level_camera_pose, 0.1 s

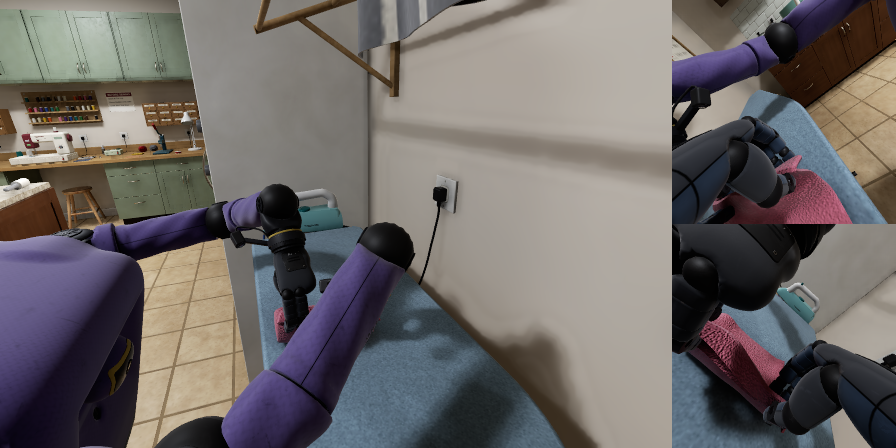R 29 348 480, 2 100 9, -14 -9 99, 7, tips 17 18 107, 26 41 107, 7 41 107. L -89 342 448, -1 100 -1, -41 0 91, 6, tips 13 -29 104, 26 -51 107, 7 -51 107. Camera 1295, -1 36 93, 100 4 0
R507587370502600509486491599007t500500500i500500500m500500500 L478586362499600499459500591006t500500500i500500500m500500500

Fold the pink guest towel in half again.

R505586377499600508486492599000t502535488i500484490m500491495 L476586368498600499460500591000t506480492i500518491m500511496
